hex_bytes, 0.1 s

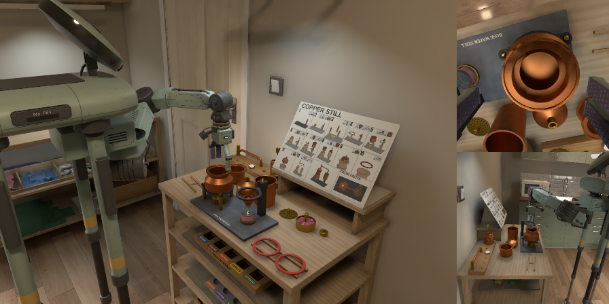R -28 528 1178, 0 100 0, -39 0 92, 114. Base. Camera 715, 0 38 93, 100 0 0

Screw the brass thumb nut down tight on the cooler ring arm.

7A17957BA7FD804872614800800800
